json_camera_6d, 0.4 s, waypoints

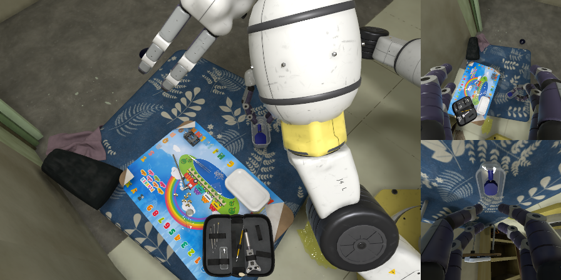R 236 -109 1377, 7 91 42, 100 -4 -9, 40, tips 29 -33 238, 29 32 237, -29 32 237, -29 -32 237. L -55 -230 669, -43 17 88, 47 -79 38, 202, tips 29 117 235, 29 -117 235, -29 -117 235, -29 117 235. Camera 1454, -9 -46 -88
{"right": {"position": [0.236, -0.109, 1.377], "rotation": [0.064, -0.421, 0.905, 0.996, -0.036, -0.087], "gripper": 0.040, "thumb": [0.029, -0.033, 0.238], "index": [0.029, 0.032, 0.237], "middle": [-0.029, 0.032, 0.237], "ring": [-0.029, -0.032, 0.237]}, "left": {"position": [-0.055, -0.230, 0.669], "rotation": [-0.767, -0.584, -0.266, 0.472, -0.794, 0.382], "gripper": 0.202, "thumb": [0.029, 0.117, 0.235], "index": [0.029, -0.117, 0.235], "middle": [-0.029, -0.117, 0.235], "ring": [-0.029, 0.117, 0.235]}}

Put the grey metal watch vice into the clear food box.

{"right": {"position": [0.236, -0.109, 1.377], "rotation": [0.063, -0.421, 0.905, 0.996, -0.036, -0.086], "gripper": 0.202, "thumb": [0.029, -0.115, 0.235], "index": [0.029, 0.117, 0.235], "middle": [-0.029, 0.117, 0.235], "ring": [-0.029, -0.116, 0.235]}, "left": {"position": [-0.055, -0.230, 0.669], "rotation": [-0.767, -0.584, -0.267, 0.472, -0.794, 0.382], "gripper": 0.202, "thumb": [0.029, 0.117, 0.235], "index": [0.029, -0.117, 0.235], "middle": [-0.029, -0.117, 0.235], "ring": [-0.029, 0.117, 0.234]}}
